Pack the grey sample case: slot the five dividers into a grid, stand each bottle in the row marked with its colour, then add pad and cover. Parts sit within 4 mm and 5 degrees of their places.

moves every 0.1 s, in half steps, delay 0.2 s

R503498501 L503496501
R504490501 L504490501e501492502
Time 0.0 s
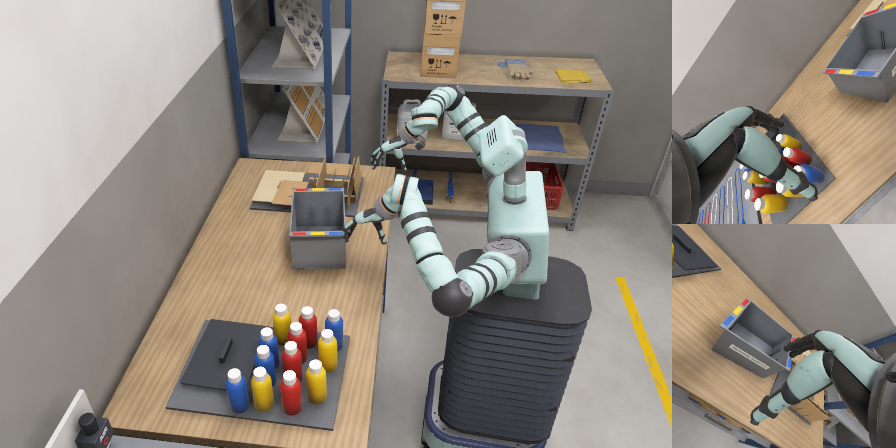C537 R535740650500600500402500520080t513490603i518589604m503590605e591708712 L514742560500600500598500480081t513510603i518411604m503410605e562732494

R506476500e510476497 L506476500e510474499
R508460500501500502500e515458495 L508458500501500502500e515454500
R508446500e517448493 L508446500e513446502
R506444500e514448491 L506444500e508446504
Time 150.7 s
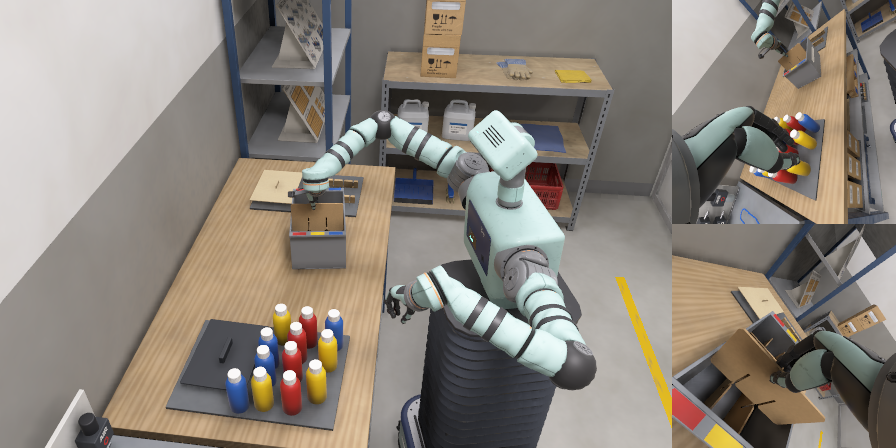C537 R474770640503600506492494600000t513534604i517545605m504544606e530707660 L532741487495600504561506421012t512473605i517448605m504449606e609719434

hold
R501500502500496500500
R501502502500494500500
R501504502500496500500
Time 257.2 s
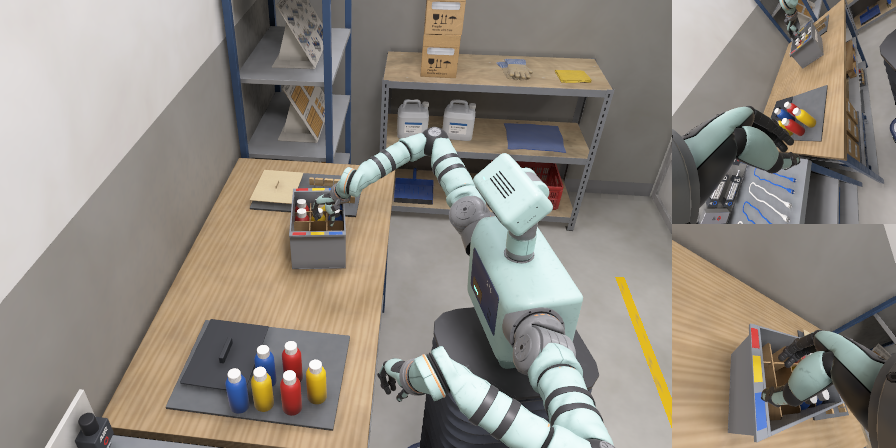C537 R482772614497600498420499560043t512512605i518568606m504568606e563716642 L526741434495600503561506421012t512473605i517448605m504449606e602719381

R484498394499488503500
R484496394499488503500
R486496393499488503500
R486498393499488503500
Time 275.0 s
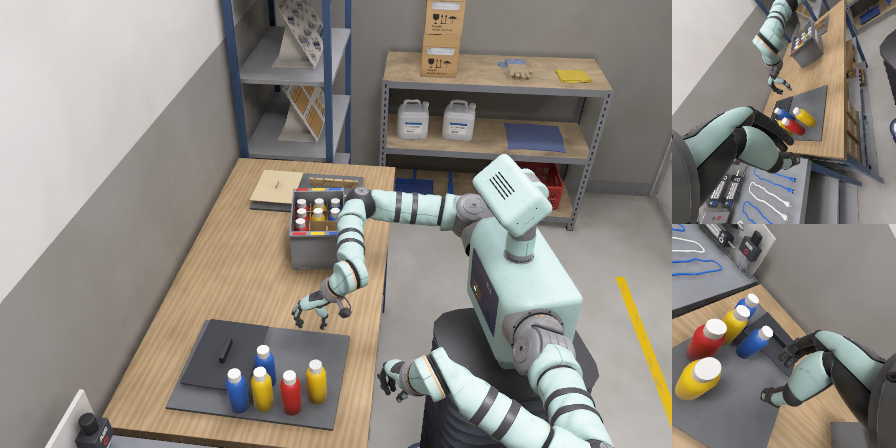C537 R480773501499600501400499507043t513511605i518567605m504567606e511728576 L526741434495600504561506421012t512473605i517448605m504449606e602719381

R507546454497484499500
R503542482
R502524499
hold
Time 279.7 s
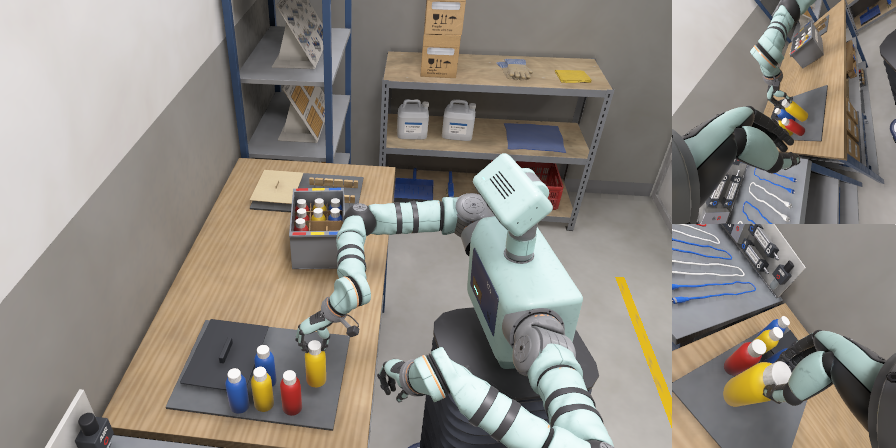C537 R480766493500600500400500498024t513516604i518554605m503552605e511728569 L526741434495600504561506421012t512473605i517448605m504449606e602719381

R502420566501510502500
R501444592501514504500
R501468606501518504500
R501486611503518503500e517486581
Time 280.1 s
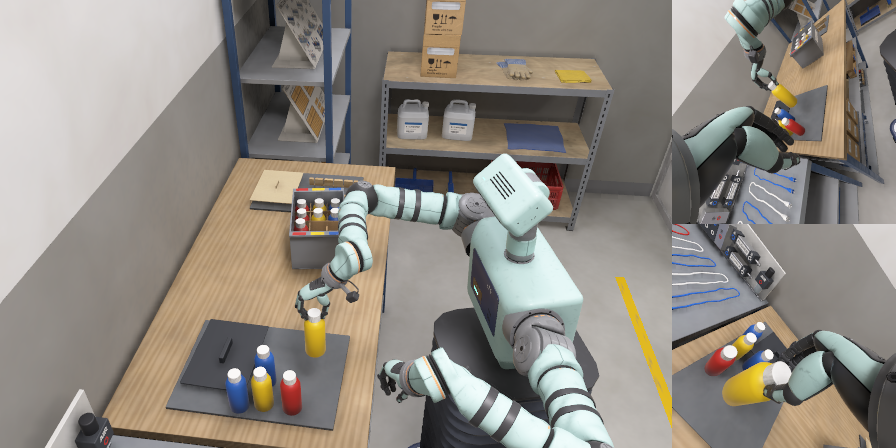C537 R480751505498600500400498504024t513516604i518554605m503552605e513716580 L526741434495600504561506421012t512473605i517448605m504449606e602719381

R501496613503518503500e522496583
R499498613503520503500e527496582
R501498611503520503500e534494582
R501500613503520503500e539496580
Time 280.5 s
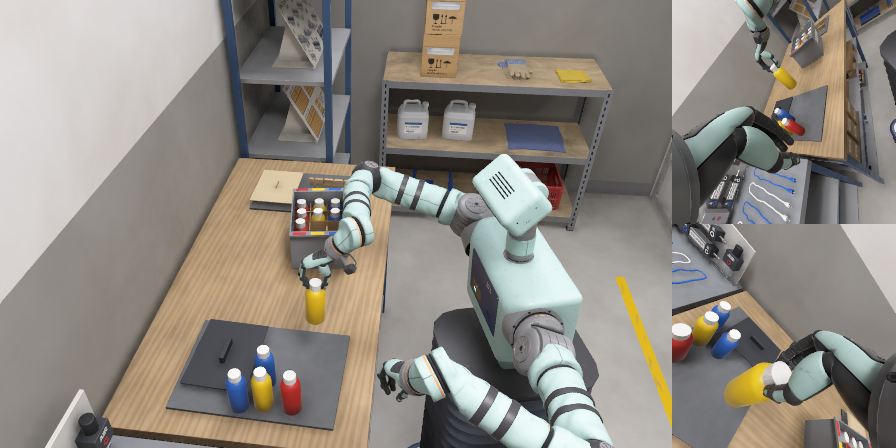C537 R480750532494600502402494520024t513516604i518554605m503552605e518714599 L525741434495600504561506421012t512473605i517448605m504449606e602719381

R501498613503518503500e543504579
R501498613503518503500
R501498613503520503500
R501500613503520503500
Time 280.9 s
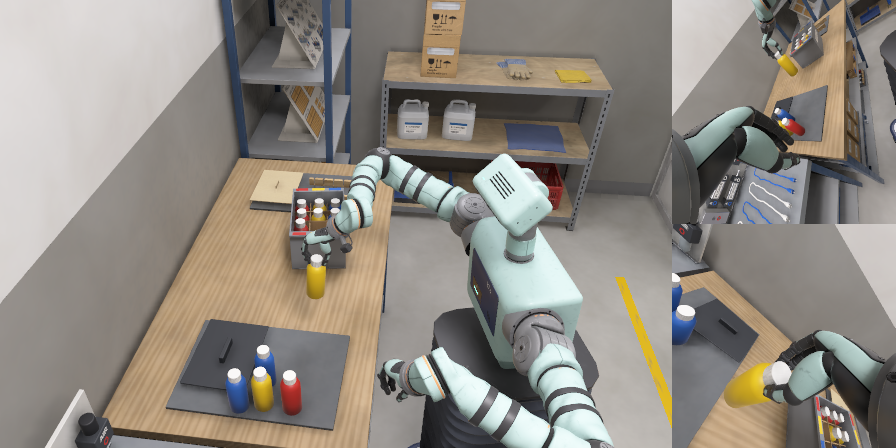C537 R480750553492600504405491531024t513516604i518554605m503552605e528714616 L526741434495600504561506421012t512473605i517448605m504449606e602719381

R501498613503518503500
R501496611503518503500
R501496611503520503500
R503496610503520503500
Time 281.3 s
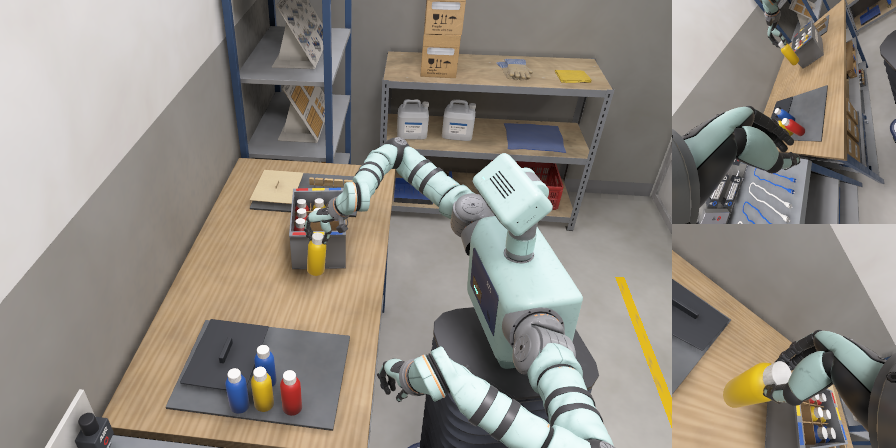C537 R480750581490599507412488545024t513516604i518554605m503552605e542714630 L526741434495600504561506421012t512473605i517448605m504449606e602719381

R502496608503518503500
R500496609503518503500
R502496608504518505500
R503496610504518505500
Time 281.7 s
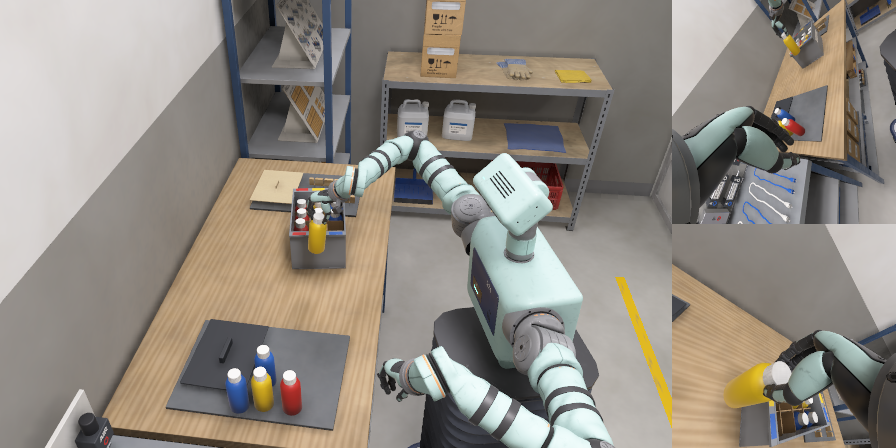C537 R480750602489599509418486555024t513516604i518554605m503552605e556713639 L526741434495600504561506421012t512473605i517448605m504449606e602719381

R502496608503518503500
R501494606502518506500
R501494606502518506500
R502496602503518503500
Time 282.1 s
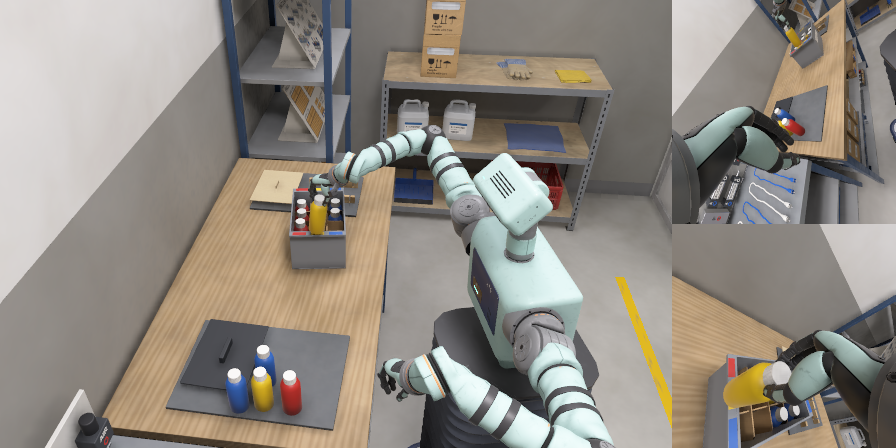C537 R479750629487598513428482567024t513516604i518554605m503552605e568710642 L526741435495600504561506421012t512473605i517448605m504449606e602719381

R503496579503514503500
R502494554503510503500
R501496525
R502494506501502502500
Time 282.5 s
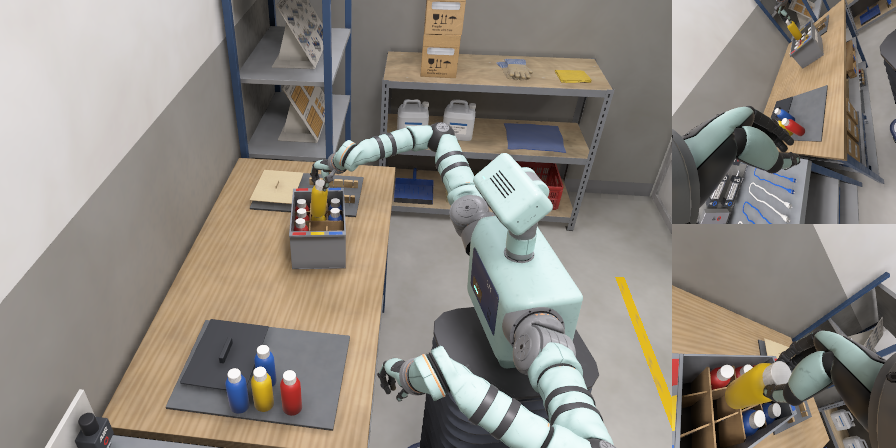C537 R479750644487598515434480573024t513516604i518554605m503552605e573709643 L526741435495600503561506421012t512473605i517448605m504449606e602719381

hold
hold
hold
hold
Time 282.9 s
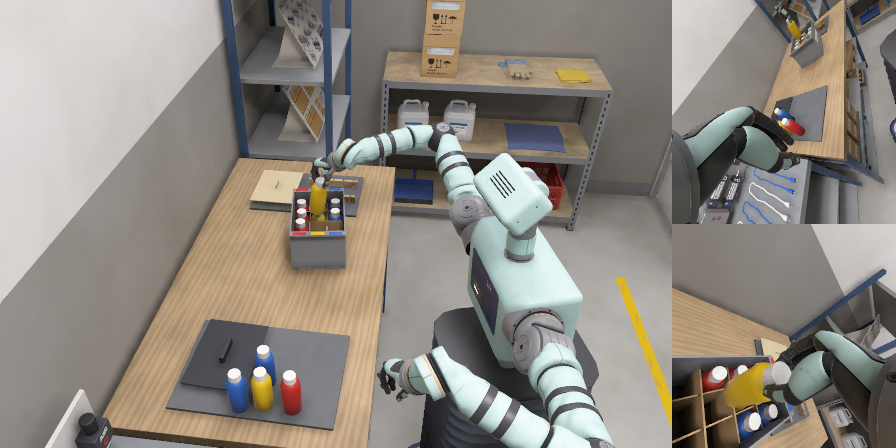C537 R479750645486598516435479573024t513516604i518554605m503552605e573709643 L526741435495600504561506421012t512473605i517448605m504449606e602719381

R503496497
R505496494
hold
hold
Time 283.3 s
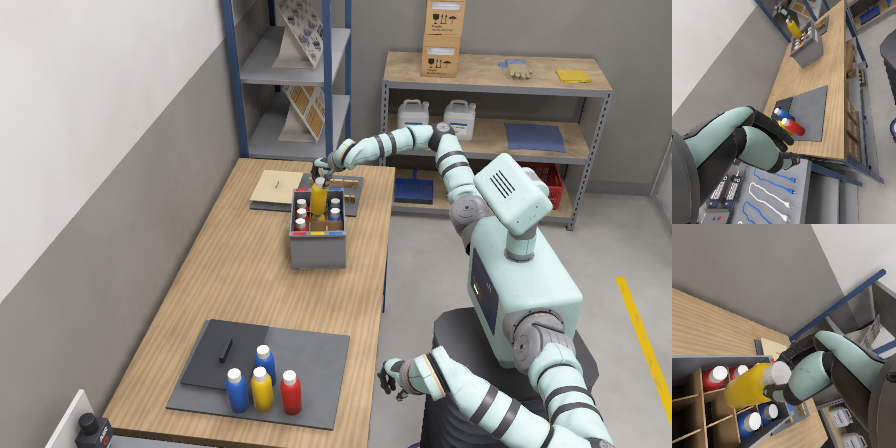C537 R479750644486598516435479573024t513516604i518554605m503552605e573709643 L526741435495600503561506421012t512473605i517448605m504449606e602719381

hold
R502504499503500501500
R501516497
R501528497
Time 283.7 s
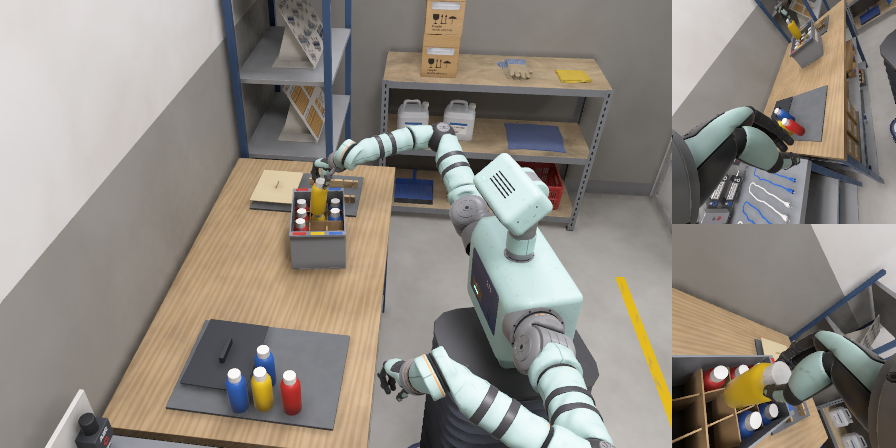C537 R479752644486598517435478573024t513516604i518554605m503552605e573709643 L526741435495600503561506421012t512473605i517448605m504449606e602719381

R502534499501500502500
R502534499
R502532499
R504528499
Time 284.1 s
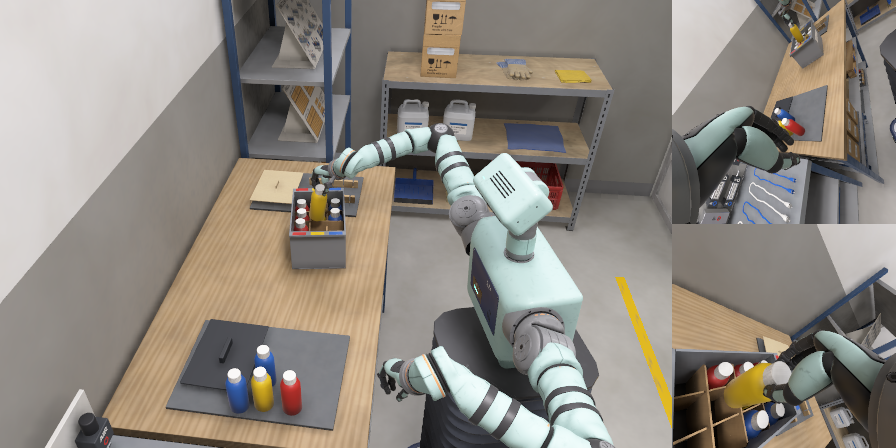C537 R479760644485597517435478573024t513516604i518554605m503552605e572710643 L526741435495600504561506421012t512473605i517448605m504449606e602719381

R504524501
R504516499
R505510496
R512502490
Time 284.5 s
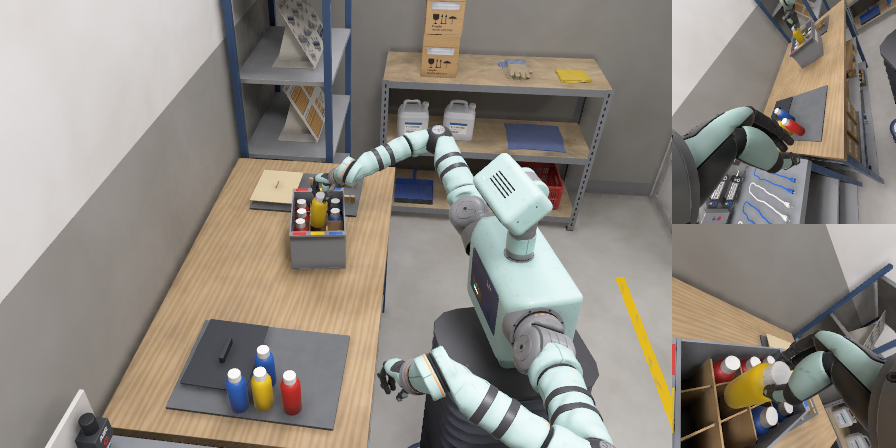C537 R479765644485597517435478573024t513516604i518554605m503552605e571711643 L526741435495600503561506421012t512473605i517448605m504449606e602719381

R519498486
R515502489
R505508496499500498500
R492518509491500492500
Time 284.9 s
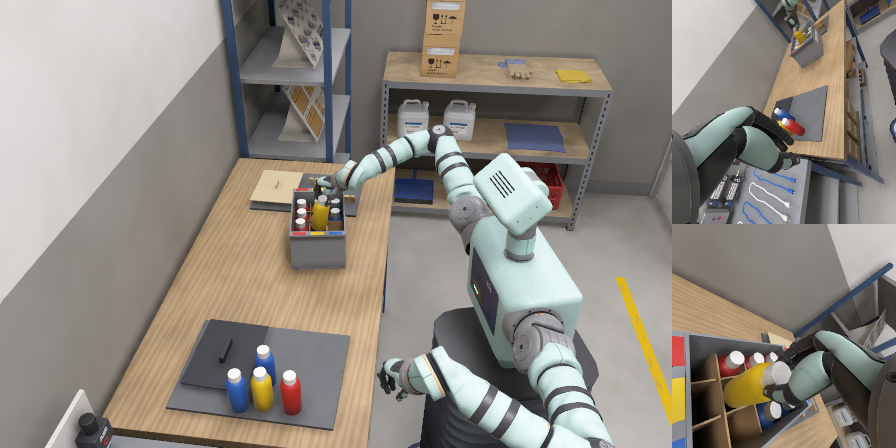C537 R482767642485597517435477573024t513516604i518554605m503552605e572711643 L526741434495600504561506421012t512473605i517448605m504449606e602719381

R481530520486500488500t500517496i499489496m501494498
R477542526483500484500
R479550525483500484500
R487554519488500489500
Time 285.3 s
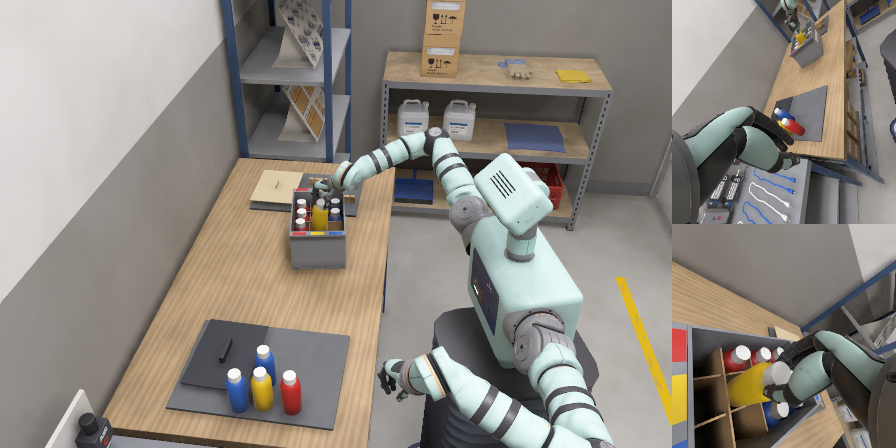C537 R478774646494599508434490575024t512516604i518554605m504552606e567714643 L526741434495600504561506421012t512473605i517448605m504449606e602719381

R495554510494500495500
R501552502
R504546499
R504534499
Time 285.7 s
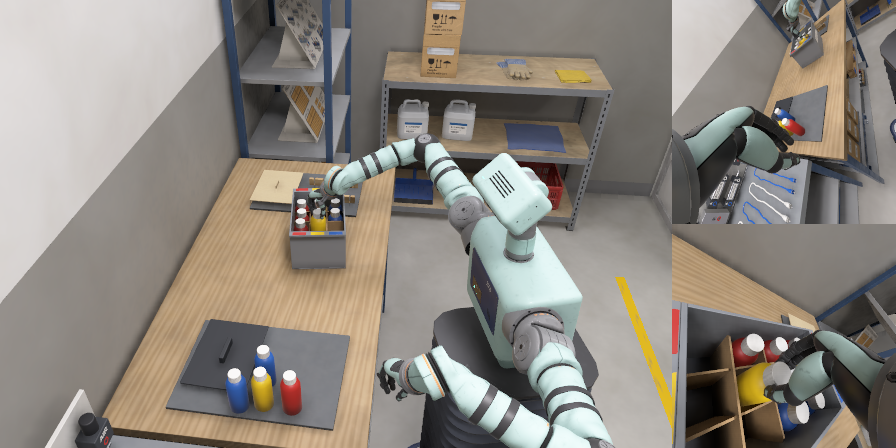C537 R476788648499600502434498575024t512516604i518554605m504552606e562720643 L526741435495600503561506421012t512473605i517448605m504449606e602719381

R502520499
R501508497e495498497
hold
R504494499t502517496
